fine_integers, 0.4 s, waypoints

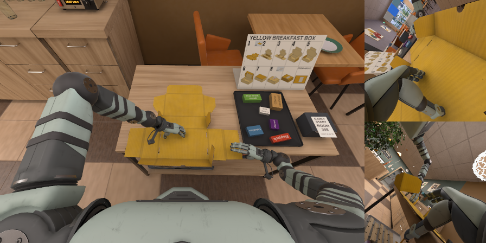R 351 -262 755, 22 80 -56, 15 54 83, 81, tips 13 -10 103, 18 89 104, 3 90 106, -10 90 102. L 440 41 753, 1 -3 -100, -10 99 -3, 81, tips 13 7 103, 18 -89 104, 4 -90 106, -11 -90 102. Base. Head 0 60. Camera 118 -1 1465, 50 0 -87, 0 -100 0
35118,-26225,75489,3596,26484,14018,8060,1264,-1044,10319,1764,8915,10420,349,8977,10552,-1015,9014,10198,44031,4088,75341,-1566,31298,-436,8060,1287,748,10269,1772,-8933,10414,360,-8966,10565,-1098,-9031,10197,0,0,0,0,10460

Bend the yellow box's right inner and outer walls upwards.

35414,-24014,83270,3603,26470,14033,8000,1273,-966,10324,1776,8897,10428,353,8977,10555,-1056,8988,10219,43774,4471,74410,-1565,31397,7,6984,1210,576,10352,1776,-8900,10427,428,-8213,10733,-1057,-9013,10209,-3,3,2,-3,10459
